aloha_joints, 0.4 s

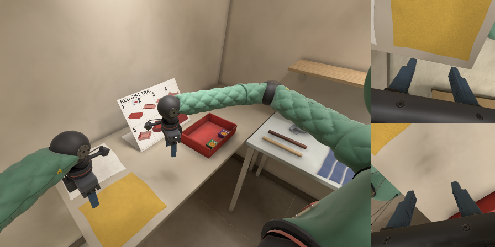R joints 87 16 -87 109 87 -94 4, 620 151 157, 0 -1 -100, 100 -3 0, 60. L joints 123 89 -123 134 -90 92 -24, 504 470 166, -2 3 -100, -93 -37 0, 55. Torso joints 624. Base. Camera 79 349 701, 73 -36 -58, -42 -91 3
[2.152, 1.550, -2.144, 2.331, -1.578, 1.600, -0.413, 0.50, 1.511, 0.272, -1.514, 1.898, 1.521, -1.632, 0.078, 0.55, 0.624, 0.000, 0.000, 0.000]

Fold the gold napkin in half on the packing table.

[2.149, 1.595, -2.137, 2.331, -1.578, 1.581, -0.451, 0.50, 1.522, 0.105, -1.523, 1.812, 1.523, -1.623, -0.106, 0.50, 0.624, 0.000, 0.000, 0.000]
